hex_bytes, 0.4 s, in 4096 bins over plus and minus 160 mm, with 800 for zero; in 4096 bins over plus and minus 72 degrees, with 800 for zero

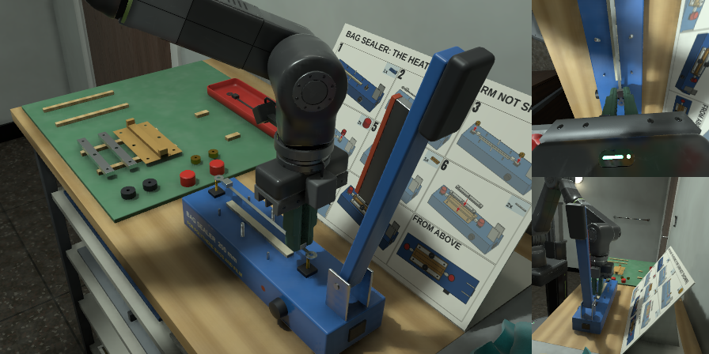R 47 474 571, 0 100 0, 80 0 60, 11. Base. Camera 571, 0 55 83, 100 -1 0

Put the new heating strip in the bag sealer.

8107EE80B8018027F2FFF800800800
